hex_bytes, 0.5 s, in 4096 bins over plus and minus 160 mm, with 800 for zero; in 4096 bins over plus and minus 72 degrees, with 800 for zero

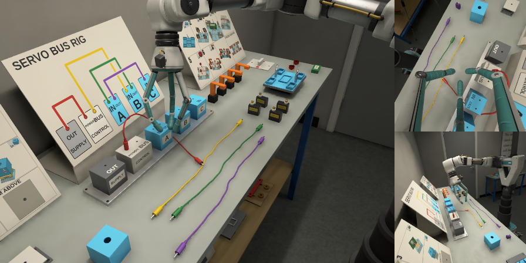R -78 468 688, -1 93 -36, -81 21 55, 30, tips 0 -22 200, 19 11 199, -18 10 200. Base. Camera 610, 0 57 82, 100 1 0

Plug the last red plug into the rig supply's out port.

4EF8579AEA2272C9B9D41800800800800800800800800800800800800
